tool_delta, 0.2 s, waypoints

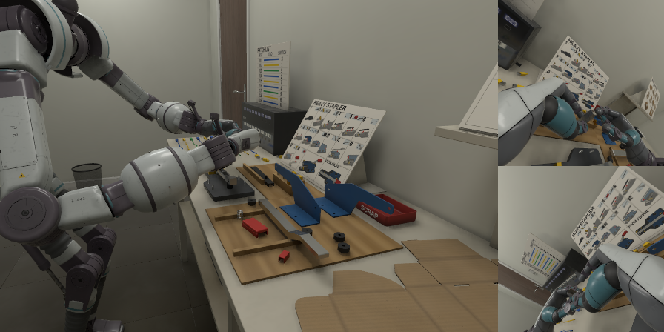R -38 216 1070, -29 7 96, 96 2 29, 15, tips 22 33 153, 23 83 155, 9 55 93. L -60 244 1132, 35 24 -91, -93 1 -36, 0, tips 22 -44 154, 24 -74 155, 9 -54 85. Camera 385, 0 30 96, 100 0 0

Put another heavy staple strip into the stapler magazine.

R501497489500500500499t500500500i500501500m500500499 L500501502500496500500t501496499i501504499m500500501
